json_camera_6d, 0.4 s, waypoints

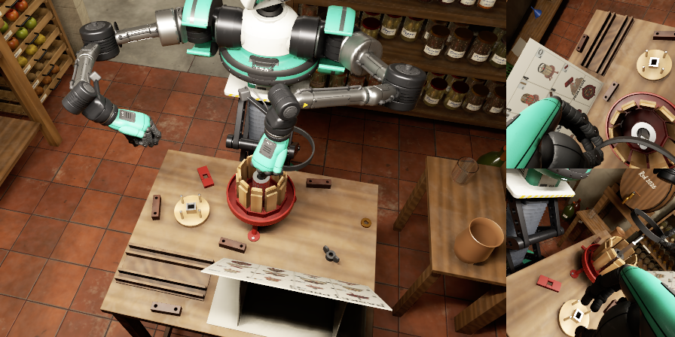R -302 -74 1136, 0 59 81, 99 -11 8, 25, tips 15 26 125, 24 67 126, 6 67 125, -10 41 66, -22 39 59. L 46 -11 1038, 26 24 93, 55 -84 6, 1, tips 16 -37 124, 23 -52 124, 7 -54 125, -10 -42 56, -22 -42 51. Base. Camera 1146, 0 -59 -81
{"right": {"position": [-0.302, -0.074, 1.136], "rotation": [-0.140, -0.802, 0.581, 0.990, -0.114, 0.081], "gripper": 0.025, "thumb": [0.015, 0.026, 0.125], "index": [0.024, 0.067, 0.126], "middle": [0.006, 0.067, 0.125], "ring": [-0.010, 0.041, 0.066], "little": [-0.022, 0.039, 0.059]}, "left": {"position": [0.046, -0.011, 1.038], "rotation": [-0.795, -0.493, 0.353, 0.546, -0.836, 0.061], "gripper": 0.001, "thumb": [0.016, -0.037, 0.124], "index": [0.023, -0.052, 0.124], "middle": [0.007, -0.054, 0.125], "ring": [-0.010, -0.042, 0.056], "little": [-0.022, -0.042, 0.051]}, "base": [0.000, 0.000, 0.000]}

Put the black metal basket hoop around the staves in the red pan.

{"right": {"position": [-0.302, -0.074, 1.136], "rotation": [-0.140, -0.802, 0.581, 0.990, -0.115, 0.080], "gripper": 0.025, "thumb": [0.015, 0.027, 0.125], "index": [0.024, 0.067, 0.126], "middle": [0.006, 0.067, 0.125], "ring": [-0.010, 0.041, 0.065], "little": [-0.021, 0.039, 0.059]}, "left": {"position": [-0.011, 0.031, 1.088], "rotation": [-0.862, -0.413, 0.293, 0.451, -0.890, 0.073], "gripper": 0.000, "thumb": [0.017, -0.060, 0.114], "index": [0.022, -0.045, 0.121], "middle": [0.005, -0.043, 0.120], "ring": [-0.010, -0.042, 0.056], "little": [-0.022, -0.042, 0.051]}, "base": [0.000, 0.000, 0.000]}
